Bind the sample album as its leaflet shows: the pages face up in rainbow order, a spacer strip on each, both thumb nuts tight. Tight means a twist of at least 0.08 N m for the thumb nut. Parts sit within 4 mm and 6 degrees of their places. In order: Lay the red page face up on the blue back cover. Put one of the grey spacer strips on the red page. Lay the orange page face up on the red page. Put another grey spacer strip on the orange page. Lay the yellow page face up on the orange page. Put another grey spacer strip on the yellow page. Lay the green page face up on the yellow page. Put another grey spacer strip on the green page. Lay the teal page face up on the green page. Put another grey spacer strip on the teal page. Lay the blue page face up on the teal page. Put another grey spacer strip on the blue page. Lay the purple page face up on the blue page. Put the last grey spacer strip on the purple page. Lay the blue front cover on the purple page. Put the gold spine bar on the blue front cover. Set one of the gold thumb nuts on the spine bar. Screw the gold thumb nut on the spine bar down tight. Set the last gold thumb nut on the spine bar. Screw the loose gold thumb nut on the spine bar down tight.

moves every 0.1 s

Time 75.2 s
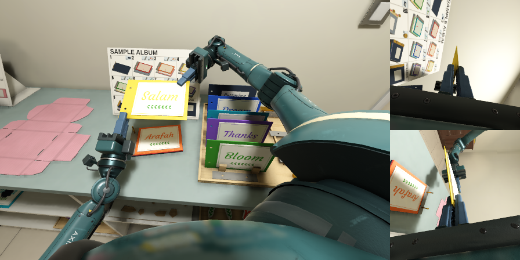C544 R485560371439531427498407463003e553551345 L444572348504461592496408461003e414601228 E464544

hold
hold
R500500500500500501515
L500500500
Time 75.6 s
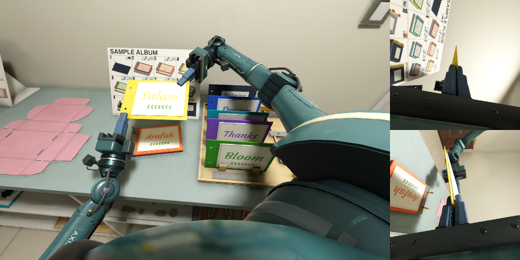C544 R485560371438531427498407462005e553551345 L444572348504461592496408461001e414601228 E464544

hold
hold
R507499502500500500507
R520497504
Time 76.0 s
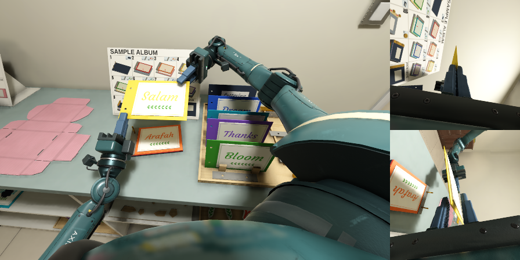C544 R486560371438530427498407463025e553551345 L444572348504461592496408461001e414601228 E464544

R533498508503500499505
R542503512508501498500
R542509514512502496500 L499503500498499500500
R539514514516502495500 L498509499494497501500
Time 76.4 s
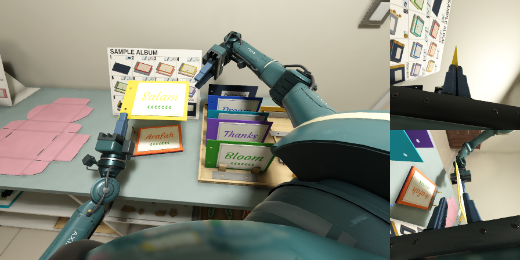C544 R501562376438539432495412454030e561548344 L444573348504462593497407462001e415602228 E464544

R536516513518501495500 L496515498490495502500e514509490
R535514513518500495500 L495519497487494502500e501503492
R536512514517500494500 L495521497485494502500e485494497
R539510515517500493500 L494525497483493503500
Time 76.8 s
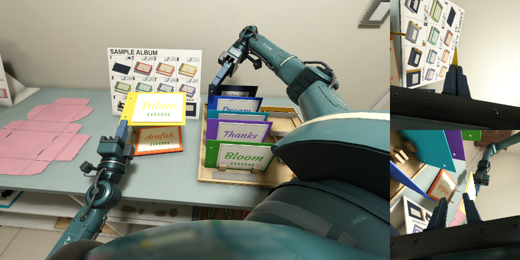C544 R517568381441560445488427433030e570545341 L442580347497479598502402479001e415603225 E464544

R543509514518499492500 L493527497482493503500
R545508513518498491500 L493527496482493503500
R546506512517497491500 L494527496485494503500
R547504511516496490500 L497528497490496502500
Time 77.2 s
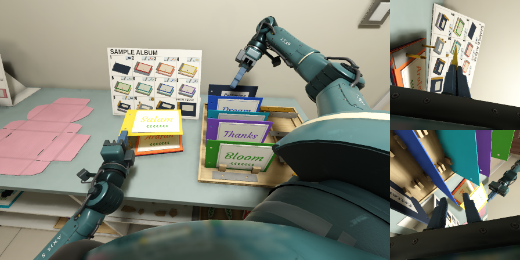C544 R535571387451578462483448416030e580542337 L439591346488503599508400504001e409599227 E464544

R549502511516496489500 L498526499494498501500
R551500510515496488500 L500519500
R553499507514495488500 L500511500
R553499504514494487500 L500506500500500499500
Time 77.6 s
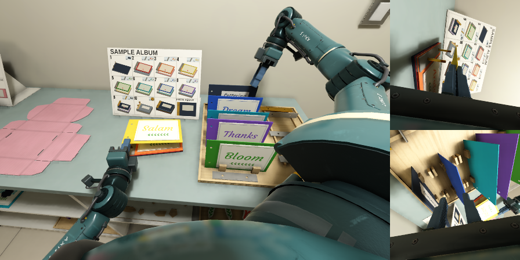C544 R557572391467592478482471406030e588538332 L439600346486509599509401510001e410600226 E464544

R554499503513494486500 L500502500
R554499502512494485500
R554505502510493486505
R551516502509494487500 L500500500
